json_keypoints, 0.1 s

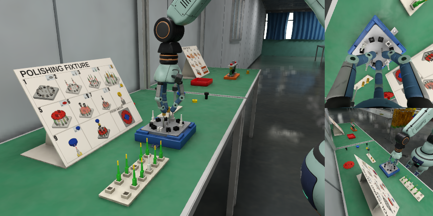R 473 -66 117, 1 1 -100, 98 21 2, 17, tips 0 -16 147, 15 8 147, -15 8 147. Base. Camera 174 649 347, 39 -88 -29, -91 -41 0
{"arm": {"points": [470.9, -67.6, 236.7, 454.6, -70.3, 116.4, 490.8, -62.5, 117.0], "thumb": [0.0, -16.1, 146.9], "index": [14.5, 8.2, 147.0], "middle": [-14.7, 8.2, 147.1]}, "base": [0.0, 0.0, 0.000]}

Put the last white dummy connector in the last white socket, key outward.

{"arm": {"points": [462.0, -19.0, 230.7, 446.1, -24.0, 110.4, 481.1, -11.1, 111.0], "thumb": [0.0, -16.2, 146.9], "index": [14.7, 8.1, 147.0], "middle": [-14.9, 8.1, 147.1]}}
